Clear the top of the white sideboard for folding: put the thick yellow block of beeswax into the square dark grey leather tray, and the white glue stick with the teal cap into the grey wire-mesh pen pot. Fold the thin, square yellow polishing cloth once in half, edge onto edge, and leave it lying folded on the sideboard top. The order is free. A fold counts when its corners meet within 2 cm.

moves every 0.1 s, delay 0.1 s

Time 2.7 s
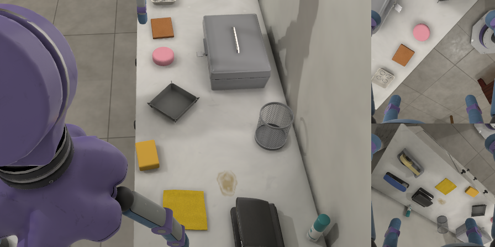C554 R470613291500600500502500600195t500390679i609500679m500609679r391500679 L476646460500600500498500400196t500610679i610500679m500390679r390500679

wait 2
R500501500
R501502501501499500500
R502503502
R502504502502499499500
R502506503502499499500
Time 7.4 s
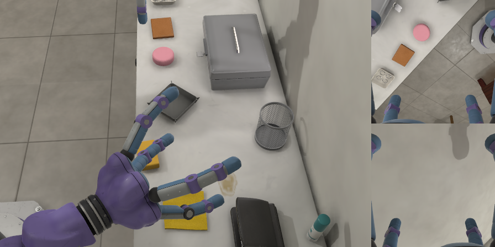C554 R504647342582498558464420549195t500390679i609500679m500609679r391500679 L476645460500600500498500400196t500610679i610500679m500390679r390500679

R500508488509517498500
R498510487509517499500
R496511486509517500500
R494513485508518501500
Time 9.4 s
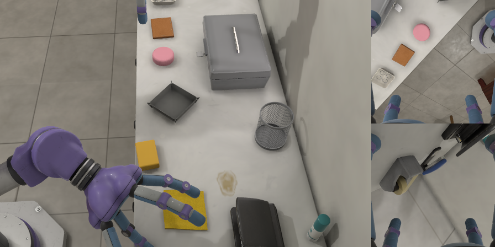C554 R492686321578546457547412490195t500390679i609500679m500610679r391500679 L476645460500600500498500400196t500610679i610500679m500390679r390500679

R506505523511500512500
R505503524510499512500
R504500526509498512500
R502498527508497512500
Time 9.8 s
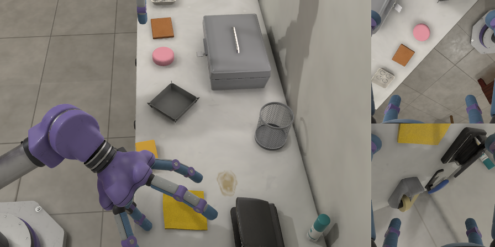C554 R494689331568565465561424477195t500391679i609500679m500610679r391500679 L476645460500600500498500400196t500610679i610500679m500390679r390500679

R501497527508495511500
R500495528507494511500
R498494528506494511500
R497493528506493510500
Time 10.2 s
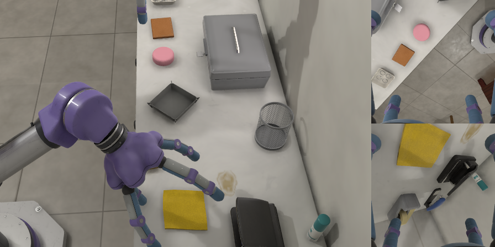C554 R494688343558578477574438474195t500390679i609500679m500610679r391500679 L476645460500600500498500400196t500610679i610500679m500390679r390500679

R495493527505493510500
R493492526504492510500
R492492526504491509500
R490492524503491509500
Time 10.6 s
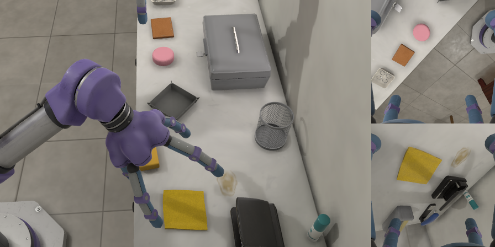C554 R492685355548587489585451478195t500390679i609500679m500610679r391500679 L476646460500600500498500400196t500610679i610500679m500390679r390500679

R489493523502491509500
R489493522502491508500
R489494519502491507500
R488494518501491506500
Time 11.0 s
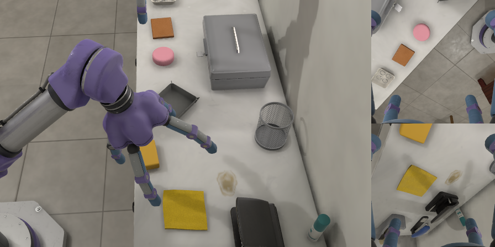C554 R487682366538593498592462489195t500390679i609500679m500610679r391500679 L476646460500600500498500400196t500610679i610500679m500390679r390500679

R488495517501492505500
R489495515500492505500
R490496513500492505500
R491496512500493504500
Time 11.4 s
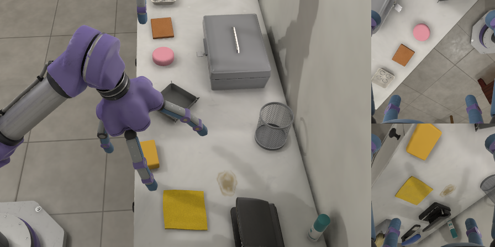C554 R482680373530595503595470501195t500390679i609500679m500610679r391500679 L476645460500600500498500400196t500610679i610500679m500390679r390500679

R491496511500494503500
R492496510500494503500
R493497508500494503500
R494498507500495502500
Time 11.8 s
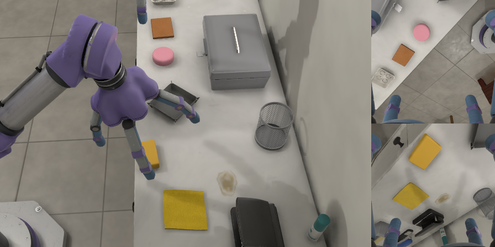C554 R478678378525597506596474510195t500390679i609500679m500610679r391500679 L476645460500600500498500400196t500610679i610500679m500390679r390500679

R495498506500496502500
R496498506500497502500
R497498504500497501500
R497498503
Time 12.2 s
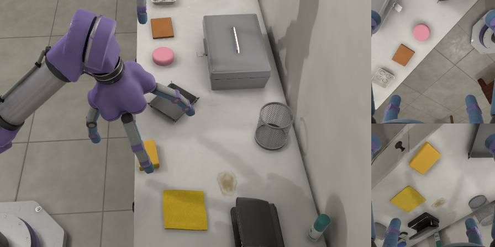C554 R476677381522597507596477517195t500390679i609500679m500610679r391500679 L476645460500600500498500400196t500610679i610500679m500390679r390500679

R498499502500498501500
R499500502
hold
hold
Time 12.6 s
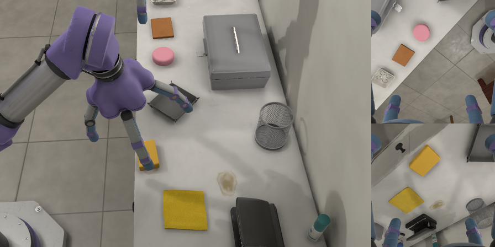C554 R475677382521597508596478520195t500390679i609500679m500610679r391500679 L476646460500600500498500400196t500610679i610500679m500390679r390500679

hold
Ri501500499r499500499
Ri509500496r490500496
Ri521500490r479500490
Ri527500486r474500486
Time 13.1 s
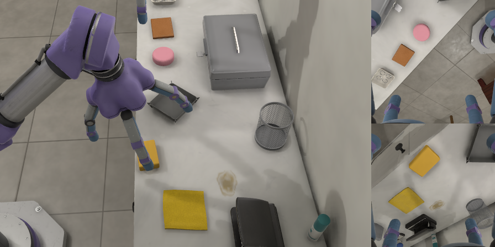C554 R475677382521597508596478520195t500390679i614500677m500610679r385500677 L476645460500600500498500400196t500610679i610500679m500390679r390500679

Ri522500487r478500487
Ri515500489r485500490
Ri511500491r489500492
hold
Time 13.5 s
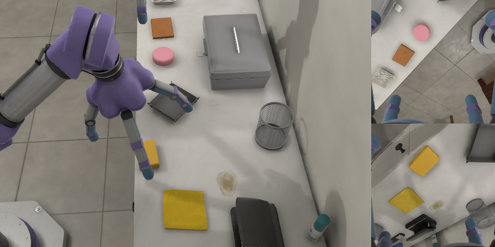C554 R475677382521597508596478520195t500390679i640500662m500610679r359500662 L476645460500600500498500400196t500610679i610500679m500390679r390500679

Rr497500497
R500501500t500509500m500491500 L500501502
R500504500499500501500t500512500m500488500 L499502506
R501508499498500503500t500511500m500489500 L497504511
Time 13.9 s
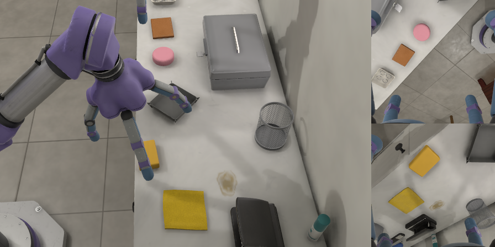C554 R475677382521597508596478520189t500395679i646500657m500604679r357500661 L476646461500600500498500400196t500610679i610500679m500390679r390500679

R502511499498500505500t500508500m500489500 L495506516
R503515499498500506500t500506500m500489500 L494508520
R504519499498500506500t500505500m500489500 L493510523
R505521499497500506500t500506500m500489500 L492511525
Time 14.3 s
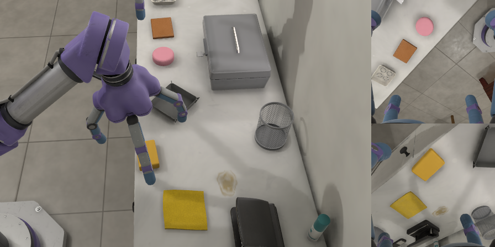C554 R475683381513599505597486520163t500407679i646500657m500590679r358500661 L474648468500600500498500400196t500610679i610500679m500390679r390500679

R504522500497499506500t500507500m500489500 L491510525
R503523501498499505500t500508500m500489500 L490509525
R502524500499500504500t500508500m500489500 L490509525
R501523499499500503500t500508500m500489500 L491510525
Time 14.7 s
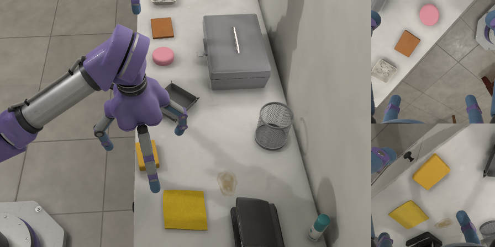C554 R477693381505600501598495521142t500415679i646500657m500577679r358500661 L470653479500600500498500400196t500610679i610500679m500390679r390500679

R500523500499500502500t500508500m500489500 L492510525
R499521500499500502500t500508500m500488500 L492509524
R499519500t500508500m500488500 L493507520
R500515499500500501500t500508500m500488500 L494505516
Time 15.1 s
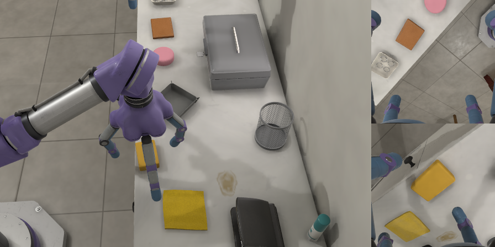C554 R476702381501600500598500521118t500425679i646500657m500564679r358500661 L467657489500600500498500400196t500610679i610500679m500390679r390500679

R500510499t500511500m500487500 L496503512
R500506499t500512500m500487500 L497503508
Rt500512500m500494500 L499502504
R500501500t500513500m500495500
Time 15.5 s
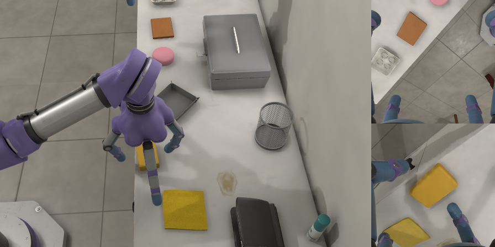C554 R476706381500600500598500521090t500439679i646500657m500549679r358500661 L466658494500600500498500400196t500610679i610500679m500390679r390500679

Rt500513500
Rt500505498i499500501m500490497r497500497
Rt500504500i501500500m500497500r496500496
R499502501t500505500m500495500
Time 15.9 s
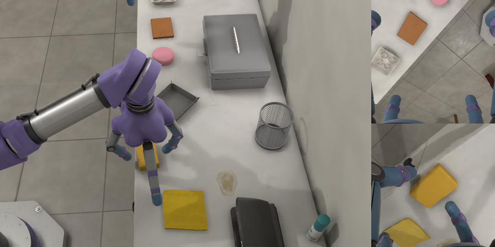C554 R476706381500600500598500521072t500451678i646500658m500543678r359500662 L466658494500600500498500400196t500610679i610500679m500390679r390500679

R498506502t500504501m500497501
Rt500505500i499500501m500495500
R500502500t500505500m500495500
Rt500506500m500495500
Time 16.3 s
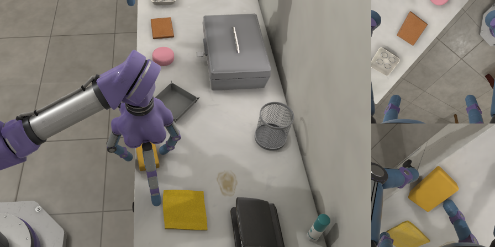C554 R476708381500600500598500521063t500456679i645500658m500539679r359500662 L466658494500600500498500400196t500610679i610500679m500390679r390500679

Rt500505500m500495500
R500500500t500505500m500495500
Rt500505500m500495500
Rt500505500m500495500
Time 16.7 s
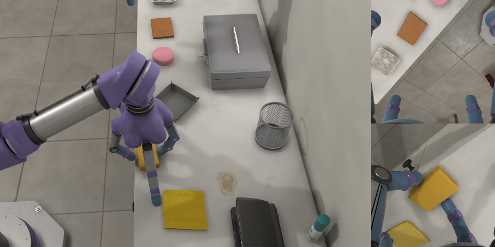C554 R476708381500600500598500521050t500463679i646500658m500533679r359500662 L466658494500600500498500400196t500610679i610500679m500390679r390500679

Rt500505500m500495500
Rt500504498i499500500m500494497r496500496
Rt500508496i496500503m500487494r499500499
Rt500512493i492500506m500481490r504500503
Rt500512494i492500506m500482491r506500505
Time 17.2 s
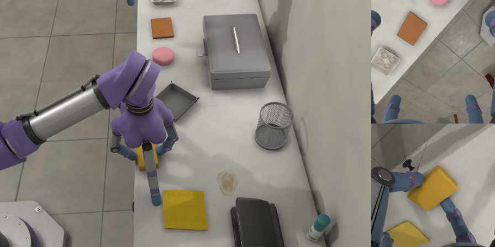C554 R476708381500600500598500521045t500466679i644500659m500531679r360500662 L466658494500600500498500400196t500610679i610500679m500390679r390500679

Rt500513495i492500506r506500505
R500496501t500512495i492500506r504500503
R500491501500499500500i492500505r504500502
R500484502500498500500i492500505r503500502
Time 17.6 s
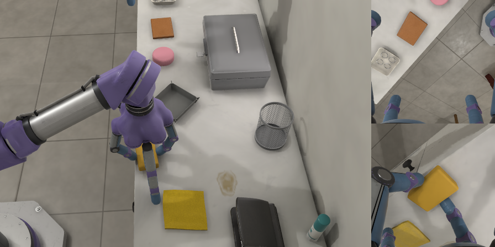C554 R476708381500600500598500521044t500466679i635500666m500530678r367500669 L466658494500600500498500400196t500610679i610500679m500390679r390500679

R501479503500497500500i492500505r502500501
R504478509500494500500i492500505r505500503
R508480517500490500500i491500505r504500503
R510485525500487500500i491500504r505500503
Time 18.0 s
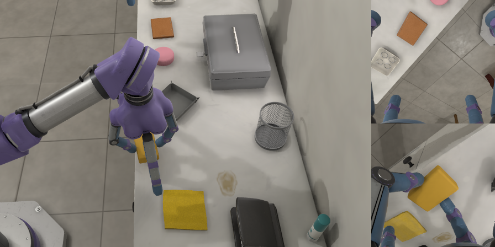C554 R477700383500600500596500526044t500466679i625500672m500530678r371500671 L466658494500600500498500400196t500610679i610500679m500390679r390500679

R510491530500487500500
R510494531499487500500i496500502r499500499
R509496531500487500500r500500499
R509498530500488500500r501500500
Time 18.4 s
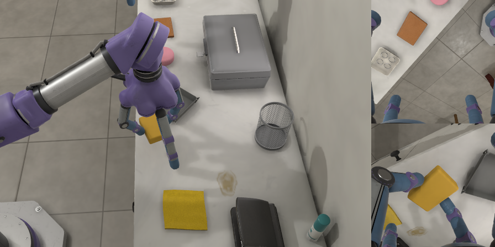C554 R481695395500600499590500544044t500466679i616500676m500530678r376500674 L466658494500600500498500400196t500610679i610500679m500390679r390500679

R510499530500488499500r504500502
R511500530501487499500r506500503
R512500530501487499500
R512501529501488499500
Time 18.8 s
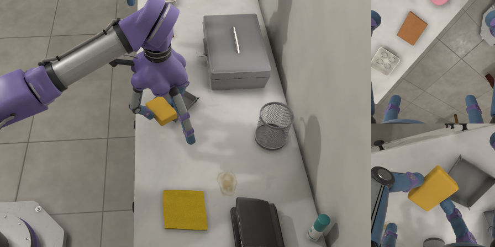C554 R486695408500600499580501561044t500466679i616500677m500530678r379500675 L466658494500600500498500400196t500610679i610500679m500390679r390500679

R512502529501488499500r503500501
R510505525500489499500
R508507519500491499500
R505509511501494500500
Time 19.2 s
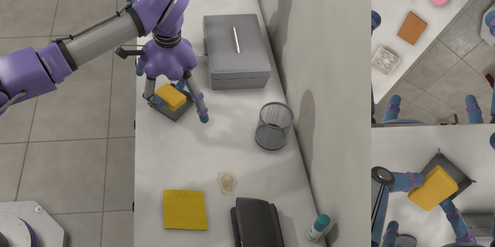C554 R491696420500600499567501574044t500466679i615500677m500530678r383500677 L466658494500600500498500400196t500610679i610500679m500390679r390500679

R504510505
R502507501
R501503501501500499500
R500500500
